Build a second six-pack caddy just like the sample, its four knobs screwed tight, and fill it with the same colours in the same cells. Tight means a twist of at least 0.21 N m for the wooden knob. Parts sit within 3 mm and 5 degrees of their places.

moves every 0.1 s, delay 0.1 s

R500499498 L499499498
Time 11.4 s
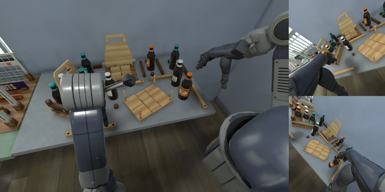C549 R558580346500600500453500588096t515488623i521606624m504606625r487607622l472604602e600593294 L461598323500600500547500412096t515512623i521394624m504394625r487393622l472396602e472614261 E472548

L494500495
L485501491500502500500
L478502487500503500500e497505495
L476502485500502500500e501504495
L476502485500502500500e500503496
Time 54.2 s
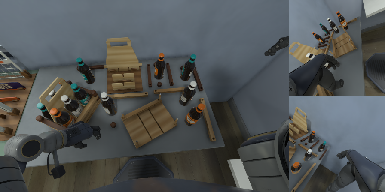C560 R598576319500600500491500600096t515488623i523606624m506606625r490540568l478539562e617589254 L443650284500600499425500434041t515481624i524425625m506426625r490460566l479461559e398592196 E494560

R499507499500495500500t500512501i500485501m500488500r500500499e499503492
R498512499500491500500t500512501i501486501m500488500e499503485
R497514499500489500500t500513500i501489500m500488500e498503483
R497514499500489500500t500512500i500489500m500488500e498503484
R497515499500488500500t500513500i500489500m500488500e498502484
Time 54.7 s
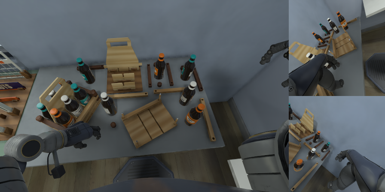C560 R597582319500600499477501597071t515503624i524587626m506591625r490540566l478539560e616590249 L443650284500600499425500434041t515481624i524425625m506426625r490460566l479461559e397592196 E494560

R497516499501488500500t500513500i500489500m500488500e498503486
R497517499501488500500t500511500i500495500m501488500e495508491
R497517499500487500500t500508500i500494500m501495500
R497518499500486500500t500502500m500495500
R497520499500486500500t500498500i500499500m500499500
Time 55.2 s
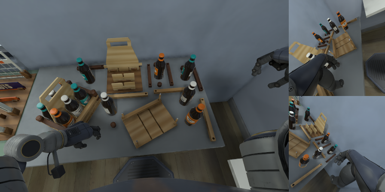C560 R595591319500600500454500589040t515520624i524574626m507575625r490540566l478539560e614593244 L443649284500600499425500434041t515481624i524425625m506426625r490460566l479461559e398592196 E494560

R496520499500485500500t500506499i500496499m500495499r500500499l501500499
R496520499500485500500t500502500i500499500m500499500r500500499
R496522499500484500500t500506499i500496499m500497499
R497523499500483500500t500499500i500501500m500501500r500500501
R497524499500483500500r500500501
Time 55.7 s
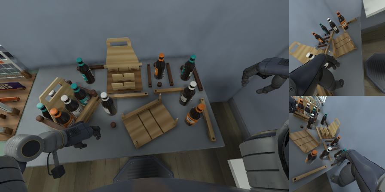C560 R594604319500600500428500569032t515524624i524570625m506571625r490540566l479539559e610600244 L443650284500600499425500434041t515481625i524425625m506426625r490460566l479461559e398592196 E494560

R496524500500483500500
R495524500500483500500e500500499
R495524500500482500500
R497523499500482500500
R497523500500482500500
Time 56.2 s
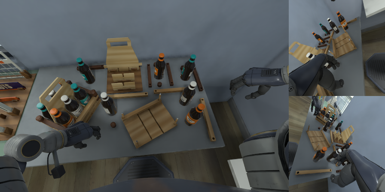C560 R592618319500600499409500541035t515522624i524572625m506572625r490540566l479539559e609601245 L443650284500600499425500434041t515481624i524425625m506426625r490460566l479461559e398592196 E494560

R496524500501483500500
R495524500501483500500
R495523500500483500500
R496522499500483500500
R496523499500484500500
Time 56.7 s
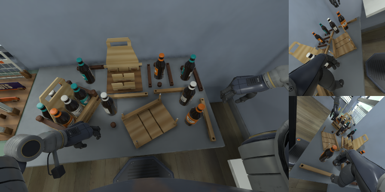C560 R589631319500600500400500510035t515522624i524572625m506572625r490540566l479539559e609602249 L443650284500600499425500434041t515481624i524425625m506426625r490460566l479461559e398592196 E494560

R496525499500486500500
R495528499500491500500
R495529500
R495529499
R495529498
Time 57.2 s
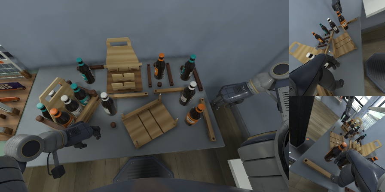C560 R587647319499600500400499496035t515522624i524572625m506572625r490540566l479539559e606605250 L443650284500600499425500434041t515481624i524425625m506426625r490460566l479461559e398592196 E494560

R495529499e489512498
R495527500
R495526500
R495525499
R496524499
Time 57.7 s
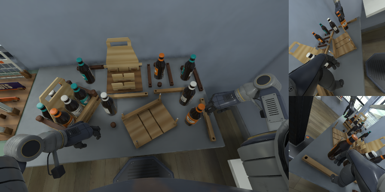C560 R585661320499600500400499496035t515522624i524572625m506572625r490540566l479539559e602610250 L443649284500600499425500434041t515481624i524425625m506426625r490460566l479461559e398592196 E494560

R497521499
R499512498
hold
hold
hold
hold
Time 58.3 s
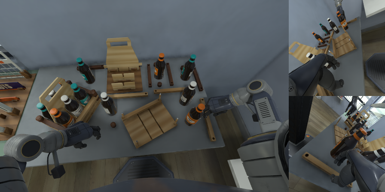C560 R584668319500600500400500496035t515522624i524572625m506572625r490540566l479539559e600612250 L443649284500600499425500434041t515481624i524425625m506426625r490460566l479461559e398592196 E494560

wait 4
R499501499
R499503499
R500505498
R500505498
R500505499
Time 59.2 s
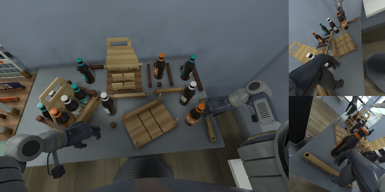C560 R584670319500600500400500496035t515522624i524572625m506572625r490540566l479539559e599612250 L443649284500600499425500434041t515481624i524425625m506426625r490460566l479461559e398592196 E494560

R500505499
R500505498
R500505498
R500505499
R500505499500500499500
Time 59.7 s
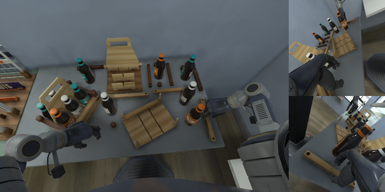C560 R584673319500600500400500496035t515522624i524572625m506572625r490540566l479539559e599613250 L443649284500600499425500434041t515481624i524425625m506426625r490460566l479461559e398592196 E494560

R500505498
R500505498
R500505498
R500505498
R500505499501500500500
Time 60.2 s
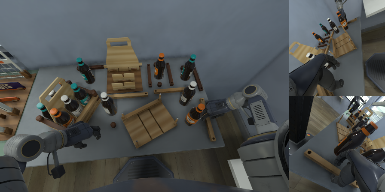C560 R584676318500600500400500496035t515522624i524572625m506572625r490540566l479539559e598613250 L443649284500600499425500434041t515481624i524425625m506426625r490460566l479461559e398592196 E494560

R500505499
R500503499
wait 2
Rt500501500i500499500m500499500
Rt500504500i500496500m500496500
hold
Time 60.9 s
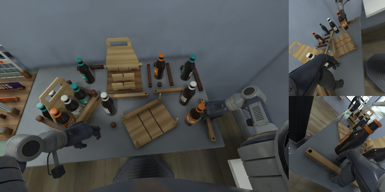C560 R584678318500600500400500496034t515522624i524572625m506572625r490540566l479539559e597613250 L443649284500600499425500434041t515481624i524425625m506426625r490460566l479461559e398592196 E494560

Ri500496500m500496500
Rt500503500i500496500m500496500
Ri500496500m500496500
Rt500503500i500496500m500496500
Rt500503500i500496500m500496500
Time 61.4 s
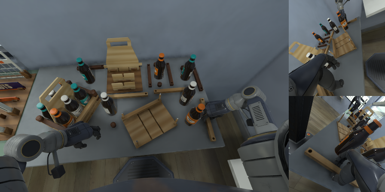C560 R584678318500600500400500496022t515528624i524564625m506564625r490540566l479539559e597613250 L443649284500600499425500434041t515481624i524425625m506426625r490460566l479461559e398592196 E494560

Rt500503500i500496500m500496500
Rt500503500i500495500m500496500
Rt499500500i499500500m499500500
Rt500506499i499498499m500498499r500500499
Rt501512497i499496498m500496498r500500497l500500497
Rt502514496i499494498m500494498
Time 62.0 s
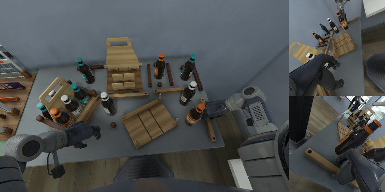C560 R584678318500600500400500496017t515530624i523561625m506562625r490540565l479539559e597613250 L443649284500600499425500434041t515481624i524425625m506426625r490460566l479461559e398592196 E494560

Rt501513496r500500497
Rt501513496i499493498m499493497r500500497l501501498
R499494499r500500497l501501498
R499485500i499492498r500500497l501501498
R500479500r500500497l500500498
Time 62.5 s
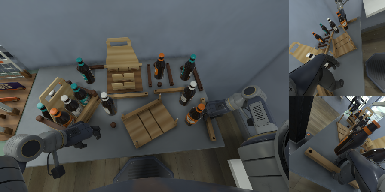C560 R584675318500600500400500496015t515531624i523561625m506561625r490540561l479540555e598613249 L443649284500600499425500434041t515481624i524425625m506426625r490460566l479461559e398592196 E494560

R501478500
R500477499r500501497l500500498
R499477498e502498498
R499476498
R499475499r499501499l500501499
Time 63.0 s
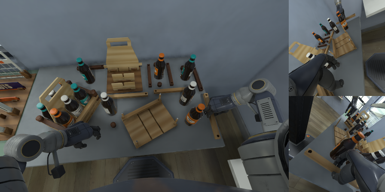C560 R584664318500600501400500496015t515531624i523561625m506561625r491541557l479540552e600611248 L443649284500600499425500434041t515481624i524425625m506426625r490460566l479461559e398592196 E494560

R500474499
R500474498
R500474499m500494498r500502499l500501499
R499473500
R498472501500502500500e514485501
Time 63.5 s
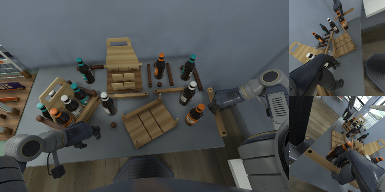C560 R584650318500600501400500496015t515531624i523561625m506561625r490542556l478542551e603608248 L443650284500600499425500434041t515481625i524425625m506426625r490460566l479461559e398592196 E494560

R498471503500506500500e514485500
R498469504500508501500
R497468504500508501500
R494470504499509500500
R492473504499509500500
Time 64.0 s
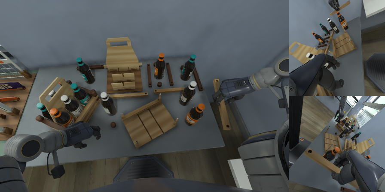C560 R582633320500600500400500508015t515531624i523561625m506561625r490543556l478542551e609602249 L443649284500600499425500434041t515481624i524425625m506426625r490460566l479461559e397592196 E494560

R486479503500509501500
R478486502501510500500
R471492499500510500500
R467497497500510500500
R465500496500510500500e487515496
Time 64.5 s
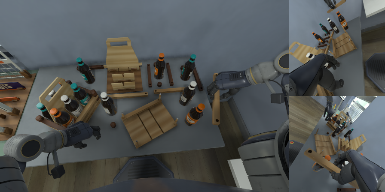C560 R571625322500600499403500526015t515531624i523561625m506561625r490543556l478542551e609602250 L443649284500600499425500434041t515481624i524425625m506426625r490460566l479461559e397592196 E494560

R464500496500510500500
R463500496501510500500
R464501496501510500500
R465501497500510501500
R465500498500509501500
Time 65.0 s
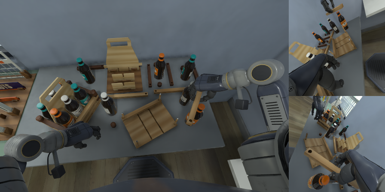C560 R552626320500600500410500544015t515531624i523561625m506561625r490543556l478542551e602609249 L443650284500600499425500434041t515481624i524425625m506426625r490460566l479461559e398592196 E494560

R465499499500509500500
R466499498500510500500e488510511
R468501497501509500500e485512509
R470503495501509500500
R473507493500510500500e479515499
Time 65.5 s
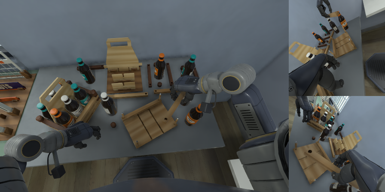C560 R532626319500600500421500561015t515531624i523561625m506561625r490543556l478542551e595615255 L443650284500600499425500434041t515481624i524425625m506426625r490460566l479461559e398592196 E494560

R477511490500510500500e475517491
R480514487500510500500e480514484
R482514485501510500500e489507482
R484515486501510500500
R486516487500509501500t500513496m500493497
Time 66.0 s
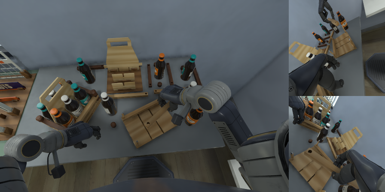C560 R520634313500600500434500575015t515531624i523561625m506561625r490543556l478542551e587621248 L443650284500600499425500434041t515481624i524425625m506426625r490460566l479461559e398592196 E494560

R488516487500509501500
R490516487500509500500
R492516485500507500500
R494515484500505500500
R496515485500505500500
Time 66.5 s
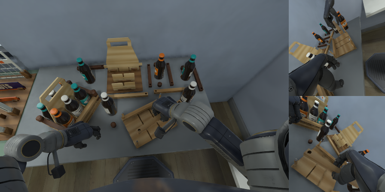C560 R515642307500600500445500583015t514531624i523561625m506561625r490543556l478542551e590619244 L443650284500600499425500434041t515481624i524425625m506426625r490460566l479461559e398592196 E494560

R498515485500504500500
R500515485500503500500e513491498
R501515485500503500500e511491499
R501510489500503500500e506494498
Re501498499
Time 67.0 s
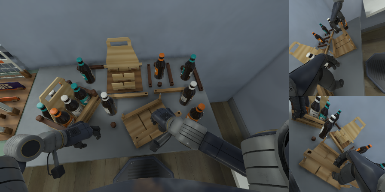C560 R514650299500600500452500587015t514531624i523561625m506561625r490543556l478542551e597613242 L443649284500600499425500434041t515481625i524425625m506426625r490460566l479461559e398592196 E494560

hold
hold
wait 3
R501501500
hold
hold
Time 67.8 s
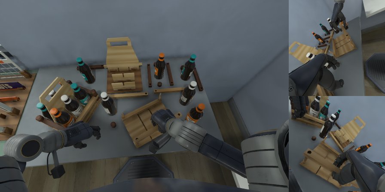C560 R514651299500600500452500588015t514531624i523561625m506561625r490543556l478542551e597613242 L443649284500600499425500434041t515481625i524425625m506426625r490460566l479461559e398592196 E494560

R500500498
R499500497500501500500t502513497
R499499497500502500500
R499499497
R500500498501501500500
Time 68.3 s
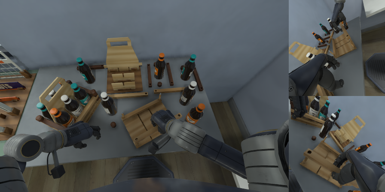C560 R514651298500600500453500588015t515530624i523561625m506561625r490543556l478542551e597613242 L443649284500600499425500434041t515481625i524425625m506426625r490460566l479461559e398592196 E494560

hold
hold
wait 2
R500500499499499500500
R500501500
R500502500
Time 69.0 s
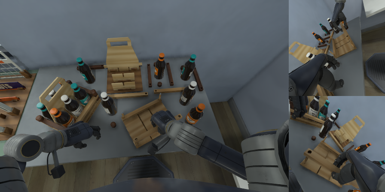C560 R514651297500600500453500588015t515530624i523561625m506561625r490543556l478542551e597613242 L443649284500600499425500434041t515481624i524425625m506426625r490460566l479461559e398592196 E494560

R500502500
R501503499
R501503499
R500502499
R500502499
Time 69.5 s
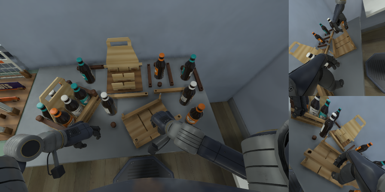C560 R514652298500600500453500588015t515530624i523561625m506561625r490543556l478542551e597613241 L443649284500600499425500434041t515481625i524425625m506426625r490460566l479461559e398592196 E494560

R500503499
R501504499
R500504499
R500505499
R500505500
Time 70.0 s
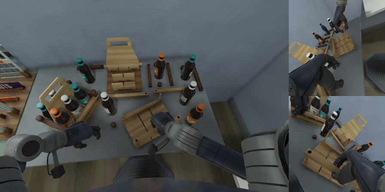C560 R514655297500600500453500588015t515530624i523561625m506561625r490543556l478542551e597613241 L443649284500600499425500434041t515481624i524425625m506426625r490460566l479461559e398592196 E494560

R500505500
R500506499
R500505499
R500505499t502514496i500494498
R500505499
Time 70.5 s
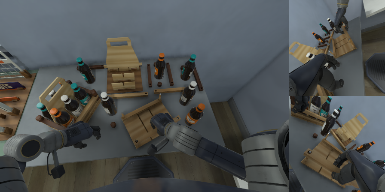C560 R514658297500600500453500588015t515530624i523561625m506561625r490543556l478542551e598613241 L443649284500600499425500434041t515481624i524425625m506426625r490460566l479461559e398592196 E494560

R500505499
R501505499e502498503
R501505499e502498503
R500506500e500499501
R500506500
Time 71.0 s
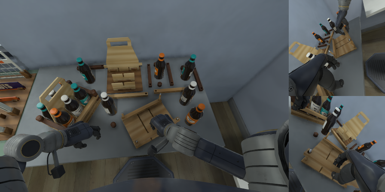C560 R514661297500600500453500588015t515531624i524561625m507561625r490543556l478542551e598612241 L443649284500600499425500434041t515481624i524425625m506426625r490460566l479461559e398592196 E494560

R500505500
R501505500
R500505500
R501505500
R501505499
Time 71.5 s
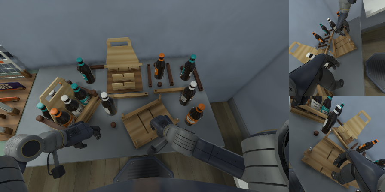C560 R514664298500600500453500588015t515530624i524561625m507561625r490543556l478542551e598612241 L443650284500600499425500434041t515481624i524425625m506426625r490460566l479461559e398592196 E494560

R501505499
R500505499
R500505499
R500505499
R500505500
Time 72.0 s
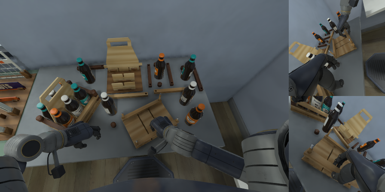C560 R514667297500600500453500588015t515530624i524561625m507561625r490543556l478542551e598612241 L443650284500600499425500434041t515481624i524425625m506426625r490460566l479461559e398592196 E494560

R500505500
R501505500
R501506500
R501506499
R500505499
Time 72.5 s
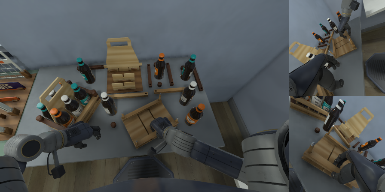C560 R514670298500600500453500588015t515530624i524561625m507561625r490543556l478542551e598613240 L443650284500600499425500434041t515481624i524425625m506426625r490460566l479461559e398592196 E494560

R500506499
R500506499
R500505499
R500504500
R501505500
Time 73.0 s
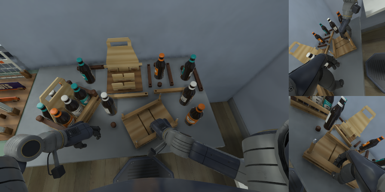C560 R514673297500600500453500588015t515530624i524561625m507561625r490543556l478542551e597613240 L443650284500600499425500434041t515481624i524425625m506426625r490460566l479461559e398592196 E494560

R501505500
R501504499
R500500499
hold
R500500500
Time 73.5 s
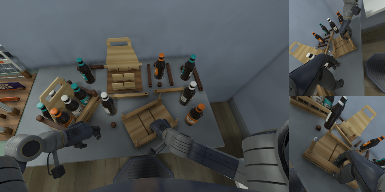C560 R514675297500600500453500588015t515530624i524561625m507561625r490543556l478542551e597613240 L443650284500600499425500434041t515481624i524425625m506426625r490460566l479461559e398592196 E494560

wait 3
Rt502513496m499495498
Rt501506498i499498499m500498499
Rt500499500i500501500m500501500
Rt500498500i500502500m500502500
Rt500497500i500503500m500503500
Rt500496500i500504500m500504500
Rt500492500i500510500m500509500r500499502l500499501
Rt500487500i500515500m500515500r500498506l501498505
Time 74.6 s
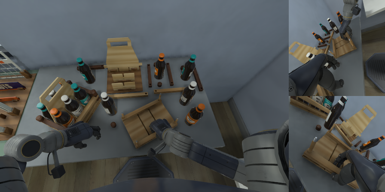C560 R514675298500600500453500588027t515525624i524567625m506567625r490543556l478542551e597613240 L443650284500600499425500434041t515481624i524425625m506426625r490460566l479461559e398592196 E494560

Rr500499504l500498504
Rr500497504l501498504
Rt500498500r500498504l500499504
hold
Rl500500503
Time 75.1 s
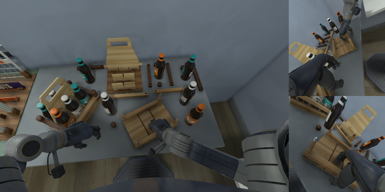C560 R514675298500600500453500588050t515514624i524579625m506579625r490539564l478539558e597613240 L443650284500600499425500434041t515481624i524425625m506426625r490460566l479461559e398592196 E494560

Rr500500502
hold
Rr500501501
Rr500501501
hold
R500492499
R500482498
R500476499
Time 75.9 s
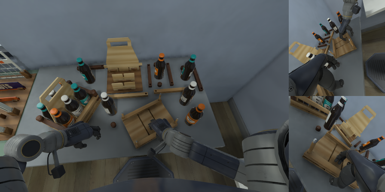C560 R514672297500600500453500588050t515514624i524579625m506579625r490540566l478539559e597613240 L443650284500600499425500434041t515481624i524425625m506426625r490460566l479461559e398592196 E494560

R501474499
R501473499
R501473500e500501504
R500472500e498502505
R500471500e495504504
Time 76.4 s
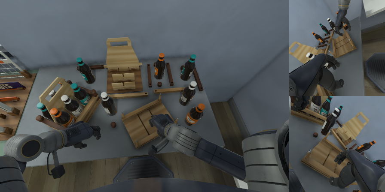C560 R514658297500600500453500588050t515514624i524579625m506579625r490540566l478539559e598612240 L443649284500600499425500434041t515481625i524425625m506426625r490460566l479461559e398592196 E494560

R500472503e492507503
R501474507e487510503
R503476514500502499500e481513503
R504479522500504499500e473517503
R505482529500505500500e466520504
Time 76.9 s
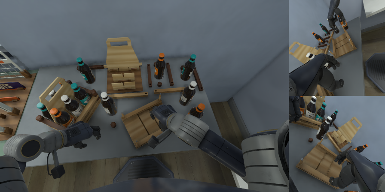C560 R515642304501600500456500590050t515514624i524579625m506579625r490540566l478539559e589619242 L443650284500600499425500434041t515481625i524425625m506426625r490460566l479461559e398592196 E494560

R506485533500505500500e458522505
R506485535500505500500e449522507
R506485535500506500500
R506484536501506500500
R507484537501506499500
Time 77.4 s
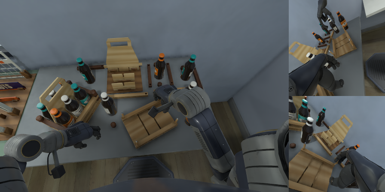C560 R518634323500600500465500594050t515514624i524579625m506579625r490540566l478539559e558630246 L443650284500600499425500434041t515481624i524425625m506426625r490460566l479461559e398592196 E494560

R507485537500506499500
R506485537500505500500
R506487538501505500500
R506490539501505499500
R505492539501505499500
